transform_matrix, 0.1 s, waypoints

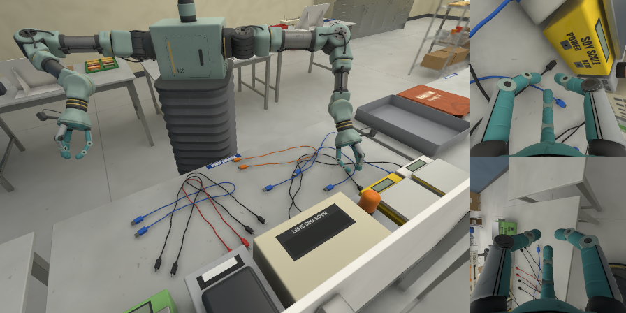R 502 -333 224, 74 0 -67, -67 0 -74, 27, tips 0 -21 146, 19 11 147, -18 11 147. L 356 655 60, 67 23 -71, 67 23 71, 26, tips 0 21 146, 18 -11 147, -18 -11 147. Base. Camera 1042 270 670, -77 -9 -63, -8 100 -4
right matrix: 0.000 -0.672 0.740 0.502 -1.000 -0.002 -0.001 -0.333 0.002 -0.740 -0.672 0.224; gripper: 0.027; thumb: 0.000 -0.021 0.146; index: 0.019 0.011 0.147; middle: -0.018 0.011 0.147
left matrix: -0.325 0.668 0.669 0.356 0.946 0.232 0.228 0.655 -0.003 0.707 -0.707 0.060; gripper: 0.026; thumb: 0.000 0.021 0.146; index: 0.018 -0.011 0.147; middle: -0.018 -0.011 0.147
base: 0.000 0.000 0.000

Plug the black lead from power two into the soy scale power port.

right matrix: 0.000 -0.672 0.741 0.502 -1.000 -0.001 0.000 -0.334 0.001 -0.741 -0.672 0.224
left matrix: -0.325 0.668 0.669 0.375 0.946 0.232 0.228 0.661 -0.003 0.707 -0.708 0.049; gripper: 0.027; index: 0.019 -0.010 0.146; middle: -0.019 -0.010 0.147
